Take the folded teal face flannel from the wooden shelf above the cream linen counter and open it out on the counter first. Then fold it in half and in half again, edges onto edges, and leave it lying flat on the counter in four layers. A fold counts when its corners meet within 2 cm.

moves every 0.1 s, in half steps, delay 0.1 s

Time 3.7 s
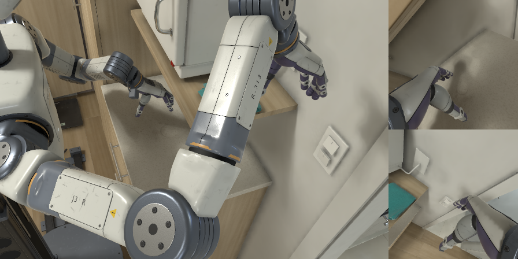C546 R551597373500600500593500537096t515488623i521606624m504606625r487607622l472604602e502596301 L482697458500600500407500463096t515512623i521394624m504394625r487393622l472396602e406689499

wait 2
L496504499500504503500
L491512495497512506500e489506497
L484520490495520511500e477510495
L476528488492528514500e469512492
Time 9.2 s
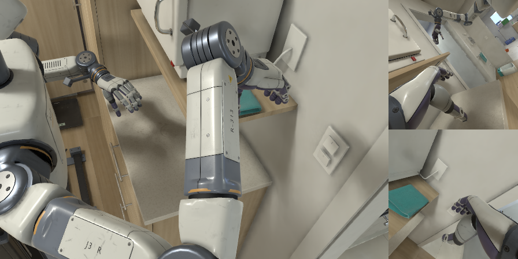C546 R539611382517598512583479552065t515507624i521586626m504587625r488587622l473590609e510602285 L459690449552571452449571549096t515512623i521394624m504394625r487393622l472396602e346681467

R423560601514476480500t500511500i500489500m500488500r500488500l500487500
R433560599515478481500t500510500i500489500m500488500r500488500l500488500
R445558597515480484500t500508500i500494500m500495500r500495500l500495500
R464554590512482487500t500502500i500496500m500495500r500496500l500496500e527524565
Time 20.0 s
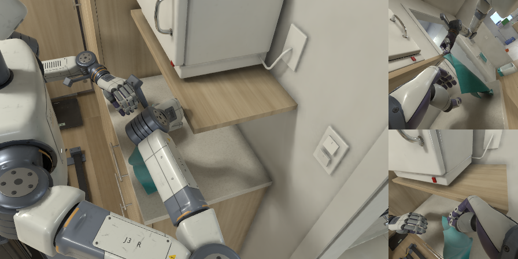C546 R487657417461571559583500556000t515543625i522550625m503550627r487547622l473549609e519635298 L459690449552571452449571549035t515478625i521429625m504428625r488428622l473425610e346681467

hold
hold
hold
hold
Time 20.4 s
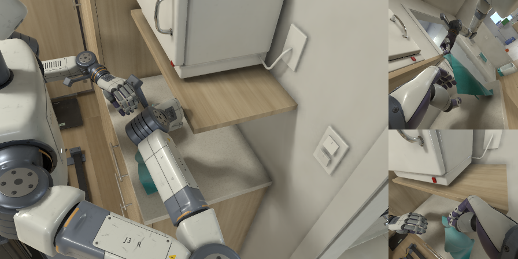C546 R487657417461571559583500556000t515543625i522550625m503550627r487547622l473549609e519635298 L459690449552571452449571549035t515478625i521429625m504428625r488428622l473425610e346681467

hold
hold
hold
hold
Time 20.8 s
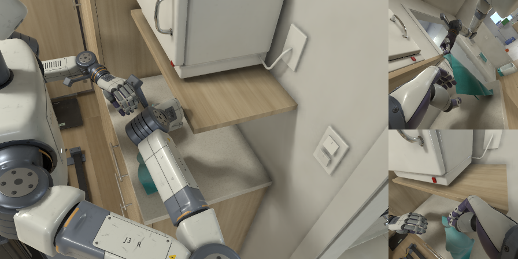C546 R487657417461571559583500556000t515543625i522550625m503550627r487547622l473549609e519635298 L459690449552571452449571549035t515478625i521429625m504428625r488428622l473425610e346681467

hold
hold
hold
hold
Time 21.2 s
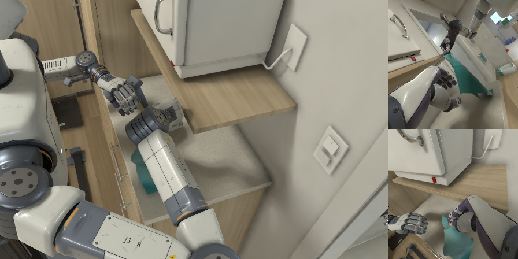C546 R487657417461571559583500556000t515543625i522550625m503550627r487547622l473549609e519635298 L459690449552571452449571549035t515478625i521429625m504428625r488428622l473425610e346681467

hold
hold
hold
hold
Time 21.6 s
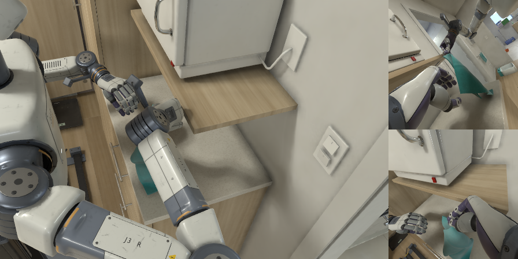C546 R487657417461571559583500556000t515543625i522550625m503550627r487547622l473549609e519635298 L459690449552571452449571549035t515478625i521429625m504428625r488428622l473425610e346681467

hold
hold
hold
hold
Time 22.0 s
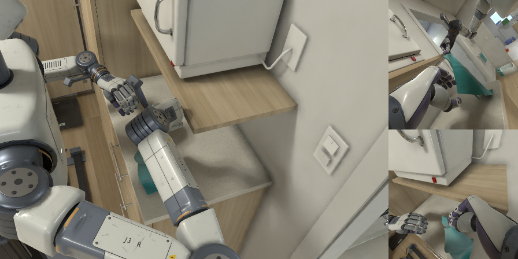C546 R487657417461571559583500556000t515543625i522550625m503550627r487547622l473549609e519635298 L459690449552571452449571549035t515478625i521429625m504428625r488428622l473425610e346681467

hold
hold
hold
hold
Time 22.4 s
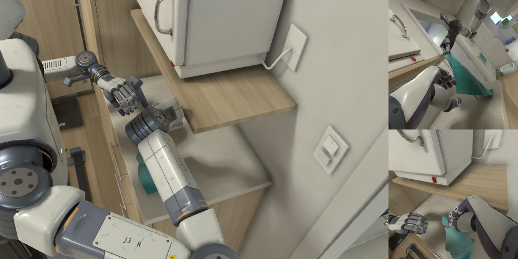C546 R487657417461571559583500556000t515543625i522550625m503550627r487547622l473549609e519635298 L459690449552571452449571549035t515478625i521429625m504428625r488428622l473425610e346681467

hold
hold
hold
hold
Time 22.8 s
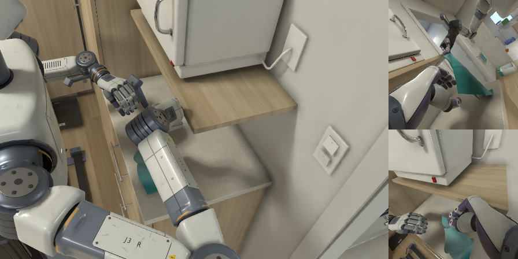C546 R487657417461571559583500556000t515543625i522550625m503550627r487547622l473549609e519635298 L459690449552571452449571549035t515478625i521429625m504428625r488428622l473425610e346681467

hold
hold
hold
hold
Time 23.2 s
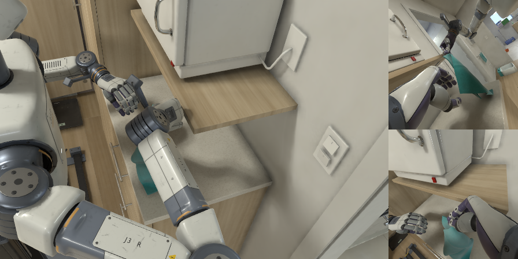C546 R487657417461571559583500556000t515543625i522550625m503550627r487547622l473549609e519635298 L459690449552571452449571549035t515478625i521429625m504428625r488428622l473425610e346681467

hold
hold
L500504500497498503500
L501510499492492509500e497506486
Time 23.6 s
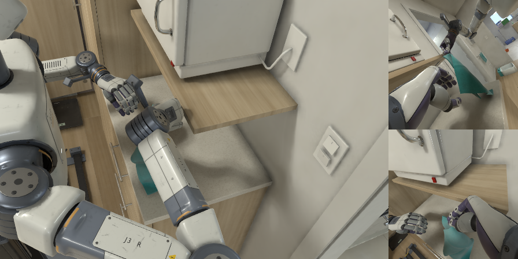C546 R487657417461571559583500556000t515543625i522550625m503550627r487547622l473549609e519635298 L459690449552571452449571549035t515478625i521429625m504428625r488428622l473425610e346681467

L503520497482486516500e497514472
L506530494472478526500e496522458
L507540493462472533500e495524448
L510548490454466539500e494528436
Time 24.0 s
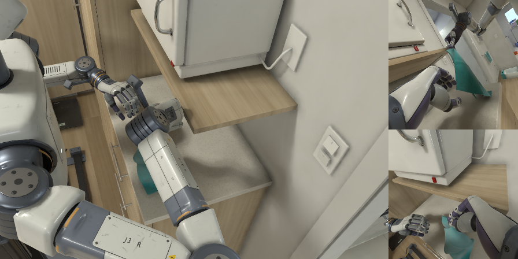C546 R487657417461571559583500556000t515543625i522550625m503550627r487547622l473549609e519635298 L460695448548570447435569533035t515478625i521429625m504428625r488428622l473425610e345683463

L512552487446462542500e497528425
L514554483440460542500e498528418
L515552481436458541500e501524412
L517550480436458538500e504522412
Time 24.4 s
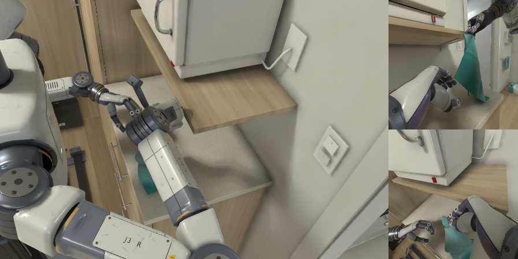C546 R487657417461571559583500556000t515543625i522550625m503550627r487547622l473549609e519635298 L462705445544560434415551490035t515478625i521429625m504428625r488428622l473425610e345689449

L517546480437460537500e505516416
L517542480443462531500e507512423
L514534483448466525500e507508432
L512528484457472519500e509506442
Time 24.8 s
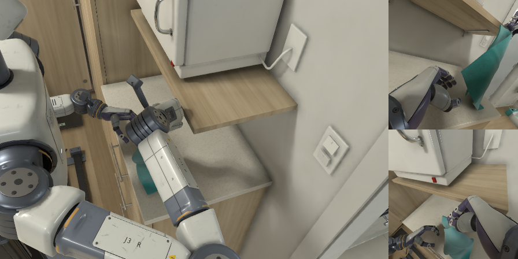C546 R487657416461571559583500556000t515543625i522550625m503550627r487547622l473549609e519635298 L465713441552542425415519452035t515478625i521429625m504428625r488428622l473425610e346692433

L508520489468480513500e508504457
L507512493480488509500e505502474
L503504497490494504500
hold
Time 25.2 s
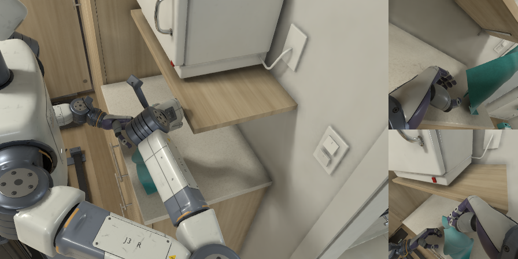C546 R487657416461571559583500556000t515543625i522550625m503550627r487547622l473549609e519635298 L467716439558531425421500439035t515478625i521429625m504428625r488428622l473425610e347693424

L500500500
hold
hold
hold
